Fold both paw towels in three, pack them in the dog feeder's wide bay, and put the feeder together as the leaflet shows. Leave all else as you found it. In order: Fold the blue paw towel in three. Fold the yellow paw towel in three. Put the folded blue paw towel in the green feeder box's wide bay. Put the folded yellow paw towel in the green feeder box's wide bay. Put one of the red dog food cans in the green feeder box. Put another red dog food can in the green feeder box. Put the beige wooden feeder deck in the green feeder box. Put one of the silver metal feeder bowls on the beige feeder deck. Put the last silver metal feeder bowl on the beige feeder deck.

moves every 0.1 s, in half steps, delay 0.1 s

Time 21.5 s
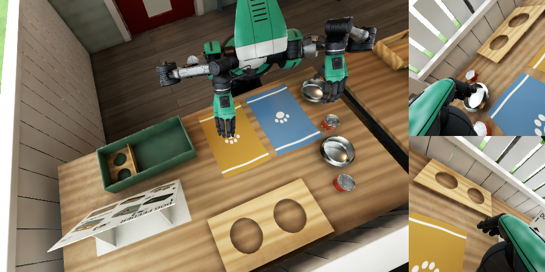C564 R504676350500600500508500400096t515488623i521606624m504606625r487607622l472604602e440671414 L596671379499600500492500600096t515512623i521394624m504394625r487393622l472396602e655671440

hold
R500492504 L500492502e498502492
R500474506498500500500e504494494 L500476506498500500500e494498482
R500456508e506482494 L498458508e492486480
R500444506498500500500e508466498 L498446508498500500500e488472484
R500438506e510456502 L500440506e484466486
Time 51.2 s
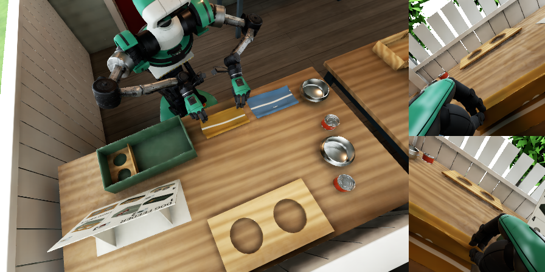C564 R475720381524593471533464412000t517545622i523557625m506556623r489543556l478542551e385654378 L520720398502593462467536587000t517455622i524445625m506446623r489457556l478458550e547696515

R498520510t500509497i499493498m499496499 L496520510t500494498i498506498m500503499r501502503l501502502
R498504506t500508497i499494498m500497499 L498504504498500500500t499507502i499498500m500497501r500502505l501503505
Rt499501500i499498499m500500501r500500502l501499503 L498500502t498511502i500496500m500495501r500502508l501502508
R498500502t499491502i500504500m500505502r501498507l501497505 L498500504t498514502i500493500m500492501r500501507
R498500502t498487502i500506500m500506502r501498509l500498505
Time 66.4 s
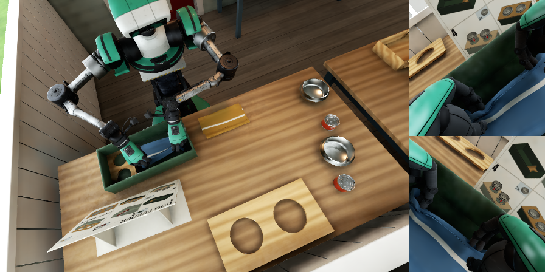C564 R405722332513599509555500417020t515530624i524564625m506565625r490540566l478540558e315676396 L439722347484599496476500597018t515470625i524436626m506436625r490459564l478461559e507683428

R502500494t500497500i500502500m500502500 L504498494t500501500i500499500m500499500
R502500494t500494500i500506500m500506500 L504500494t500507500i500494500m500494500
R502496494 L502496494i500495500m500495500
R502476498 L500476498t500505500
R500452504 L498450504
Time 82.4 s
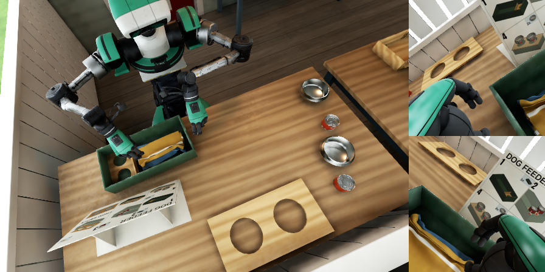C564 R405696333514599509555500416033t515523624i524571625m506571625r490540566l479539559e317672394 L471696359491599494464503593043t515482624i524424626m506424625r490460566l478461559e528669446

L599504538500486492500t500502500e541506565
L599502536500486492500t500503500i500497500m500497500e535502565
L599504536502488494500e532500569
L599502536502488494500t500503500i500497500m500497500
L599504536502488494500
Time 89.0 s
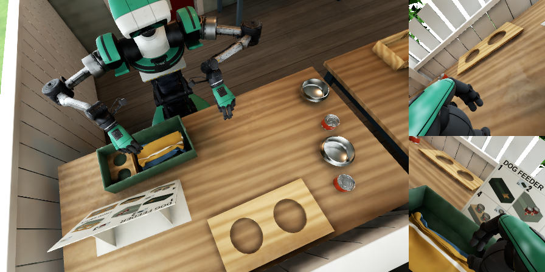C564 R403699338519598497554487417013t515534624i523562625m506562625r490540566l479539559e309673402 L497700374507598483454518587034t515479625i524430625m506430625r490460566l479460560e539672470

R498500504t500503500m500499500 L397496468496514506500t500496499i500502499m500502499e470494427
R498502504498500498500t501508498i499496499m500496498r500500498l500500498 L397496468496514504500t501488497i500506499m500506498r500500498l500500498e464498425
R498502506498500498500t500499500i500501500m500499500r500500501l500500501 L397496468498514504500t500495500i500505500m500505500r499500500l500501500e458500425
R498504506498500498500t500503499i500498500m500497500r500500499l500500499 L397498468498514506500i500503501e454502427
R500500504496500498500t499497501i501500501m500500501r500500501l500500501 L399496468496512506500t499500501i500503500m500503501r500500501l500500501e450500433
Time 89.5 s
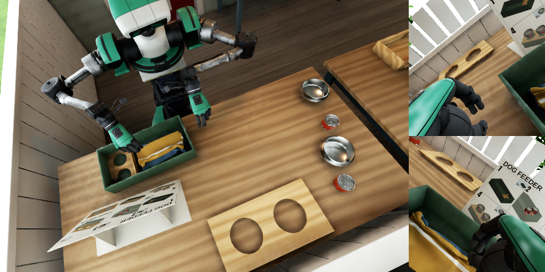C564 R403699340520598495554484417008t516537623i523560625m506559625r490540566l479539559e307673404 L466699364499598480466518592017t516470624i524437625m506437625r490460566l478461559e527672446

R500502504t500501500i501500500 L399498468498512506500t499497500i500503500m500503500e445500435
R498500504496500500500t500508498i499497499m500497498r500500498l501500499 L397498468498514506500t500495499i500503499m500502499e441498439
R498508506t500499500i500499500m500499500r500500501l501500500 L397504468498514504500t500498500i500501500m500502500e439504443
R500516504496500498500t500505499i499496499m500497499r500500499l500500499 L405512470496514504500t500499500m501500500e441508453
R500548498494500496500t501509497i499494498m500495498r500500498l500500498 L437546477492510502500t501494498i500503499m500503499r500500499l501500499e463522473
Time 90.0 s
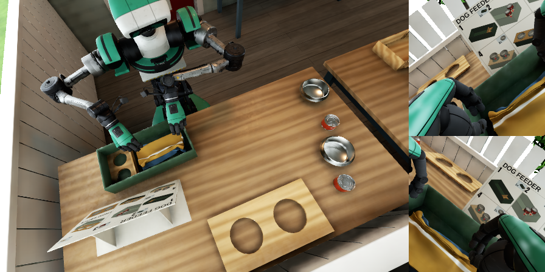C564 R403700340521598492554482418002t515540623i523558625m506556624r490540565l479539559e306673405 L441699356494598480476518595011t515467624i524440625m506440625r490460566l478461560e515672432

R502578496492500496500t500497501i500501500m500501500r500500501l500500501 L470578485490504500500t500499500i500501500m500502500r499500500l501500500e486538492
R504582496494500498500t500501500i500499500m500499500r499500500l501500500 L494584492492502500500t500497500m500501500r499500500e498542502
R504568494496500498500t499492502i501502501m500504502r500500502l500500502 L502570494t501490497i499504499m500504498r500500498l500500498e502536506
R506550486496500498500i501501501 L506550488496500498500t500501501i500501501m500501501r501500500l500500501e500522504
R508536480496500498500m500502501 L508534480496500498500t500498500i500501500m500502500l500501500
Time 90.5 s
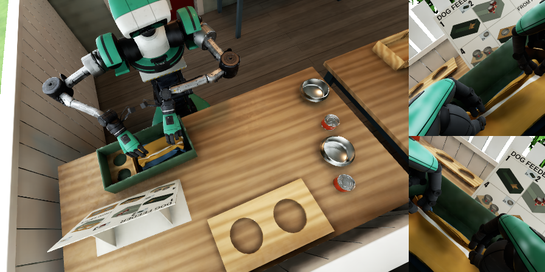C564 R404720338523596487553476419004t515538623i524557625m506557625r490540566l479539559e306676406 L435718351493596474479524595000t516459622i523444624m506444624r490460565l479461558e509681429

R513518470496500498500t500498501 L513520470496500498500t500492497i499504498m500505498r500500498l500500499
R515510464494502498500 L517510466494500498500t499502501i501500500m500499500r500500501l500500501
R515506464494502498500 L517506464494500498500i501499501l500500501
R515504466494500498500 L515506464494500498500
R513496470494500498500 L513498470
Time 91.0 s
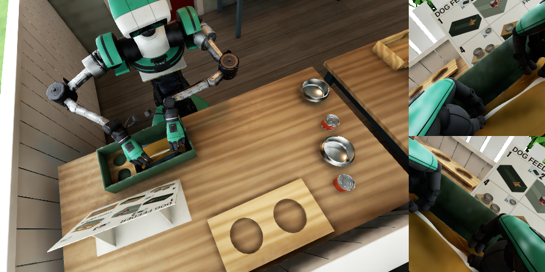C564 R408723329525595483553472420006t515536624i524558625m506557625r490540566l478539560e310680401 L439722342495595470480529594004t515462624i524443625m506443625r490460566l478461560e508683429

R509484478 L511484478496500500500
R504458492 L504458492e502476496
R496434506504500502500 L498434508504498502500e502462496
R489414524512500506500 L489414524512498504500e500456496
R485408538520500508500 L483408536520500508500e498456496
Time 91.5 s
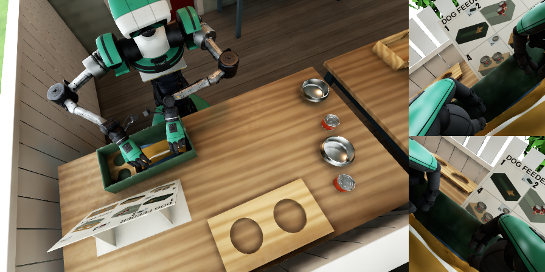C564 R408710328524596485553474419006t515536624i524558625m506557625r490540566l478539560e311677400 L440709342494596472479526594005t514463624i524443625m506443625r490460566l478461560e508676428

R485422538520500508500 L485422536520500508500e498462496
R489442530516498506500 L489440528516500506500
R496468516510498504500 L494468514510500502500
L498488504
R500498500
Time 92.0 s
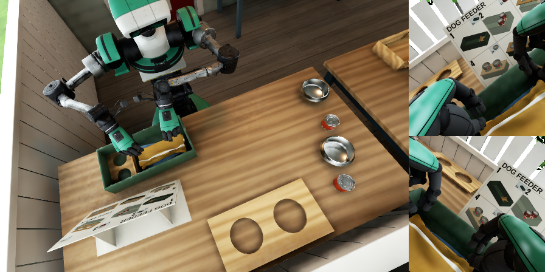C564 R405698335519598496554486417006t515536624i524558625m506557625r490540566l478539560e311673399 L437696348490598483478514597005t514463624i524443625m506443625r490460566l478461560e507670427

hold
L504500502t501502500i500498500m500499501
L524500509500498500500
L548500517500494498500t500503500i500498500m500498500
L573502528502490496500t500503500i500497500m500497500
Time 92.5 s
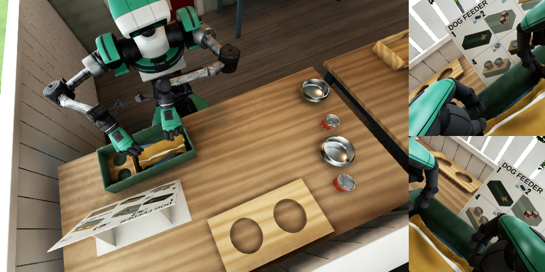C564 R405698335519598496554486417006t515536624i524558625m506557625r490540566l478539560e311673399 L442696350491598483476514596009t515465624i524441625m506442626r490460566l478461560e511670429

L591502534502488496500i500498500e557500547
L599502536502488496500t500504500i500496500m500496500e561498555
L599502536502488494500t500502500i500498500m500498500e557498559
L599504534502486494500t500504500i500496500m500496500e553502561
L599502534502486494500t500502500i500498500m500498500e549500565
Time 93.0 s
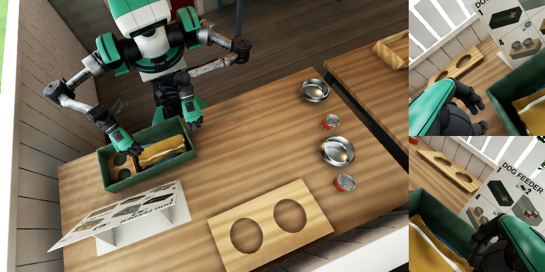C564 R405697335519598496554486417006t515536624i524558625m506557625r490540566l478539560e311673399 L468697359497599483466515593017t515469624i524437625m506437625r490460566l478461560e526670444

L599504536502486494500t500505500i500495500m500495500e544502567
L599500536502488496500t500502500i500498500m500498500e540500569
L599502536502488496500t500505500i500495500m500495500e536502571
L599502534502486494500t500502500i500498500m500498500e532500573
L599502534502486494500t500506500i500494500m500495500
